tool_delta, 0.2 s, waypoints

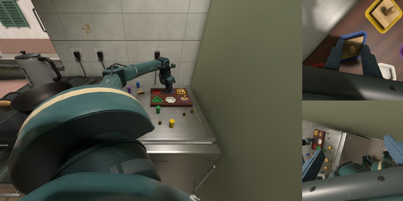R 255 -111 -213, 37 74 56, 44 40 -81, 110. L 127 419 671, 29 94 19, 53 0 -85, 32. Base. Head 60 38. Camera 469, 0 62 79, 100 0 0

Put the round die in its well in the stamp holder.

L493503491500500499500 B500500500
